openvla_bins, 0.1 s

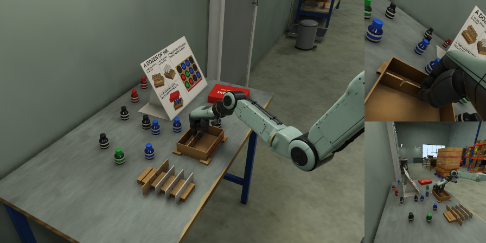R 65 56 1342, -9 78 62, -76 -45 46, 0, tips 19 48 149, 22 65 150, 8 54 76, -14 51 67. Base. Camera 842, -1 -83 -56

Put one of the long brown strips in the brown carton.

128 128 128 128 128 128 0 128 126 129 128 131 129 128 128 128 128 128 128 128 128 128
